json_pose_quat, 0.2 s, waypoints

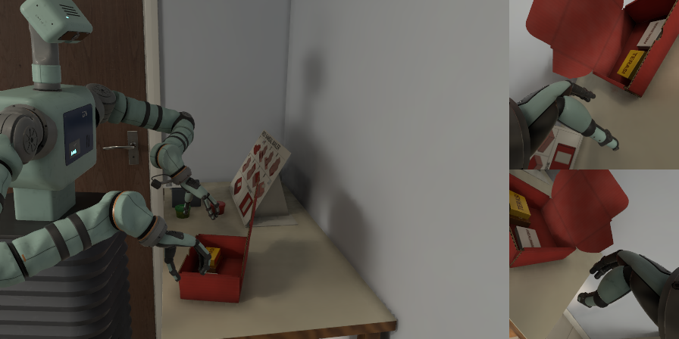R 406 -283 138, 20 -1 -98, 92 35 19, 40, tips 12 13 104, 18 66 105, 3 65 105. L 382 106 112, 7 18 -98, -96 29 -1, 81, tips 12 9 104, 18 -83 106, 3 -87 105. Base. Camera 529 -1098 610, 1 96 -28, 100 0 3
{"right": {"position": [0.406, -0.283, 0.138], "rotation": [0.087, 0.567, 0.817, 0.054], "gripper": 0.040, "thumb": [0.012, 0.013, 0.104], "index": [0.018, 0.066, 0.105], "middle": [0.003, 0.065, 0.105]}, "left": {"position": [0.382, 0.106, 0.112], "rotation": [0.081, -0.592, 0.800, 0.053], "gripper": 0.081, "thumb": [0.012, 0.009, 0.104], "index": [0.018, -0.083, 0.106], "middle": [0.003, -0.087, 0.105]}, "base": [0.000, 0.000, 0.000]}

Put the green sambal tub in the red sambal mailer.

{"right": {"position": [0.406, -0.284, 0.137], "rotation": [0.088, 0.567, 0.817, 0.053], "thumb": [0.013, 0.013, 0.104]}, "left": {"position": [0.363, 0.168, 0.111], "rotation": [0.081, -0.565, 0.819, 0.057], "thumb": [0.013, 0.008, 0.104], "index": [0.018, -0.087, 0.105]}}
